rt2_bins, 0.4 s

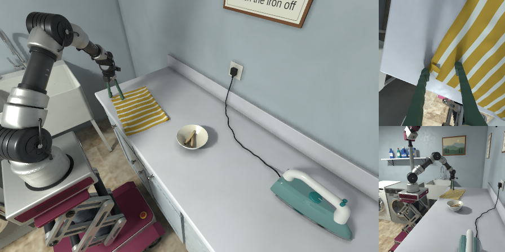R 462 401 18, -2 3 -100, 60 -80 -4, 70. Camera 237 -630 707, 44 54 -71, 78 -63 0

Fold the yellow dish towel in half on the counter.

0 128 128 130 128 128 128 70
